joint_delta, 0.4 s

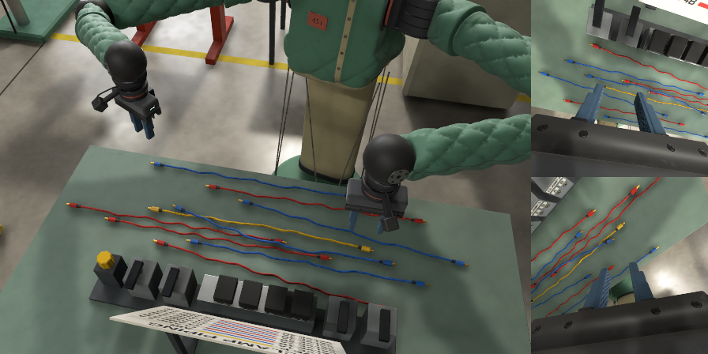R joints 77 55 -61 113 -93 108 -112, 717 -300 1191, 3 -1 -100, -23 -97 1, 30. L joints 103 54 -95 106 -83 93 -114, 764 291 1205, 4 1 -100, 25 -97 0, 47. Torso joints 755. Base. Camera 1284 293 1991, -55 -25 -79, -41 91 0

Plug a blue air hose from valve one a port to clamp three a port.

R498503437518453441678497 L477534473558445465705479 B500500500
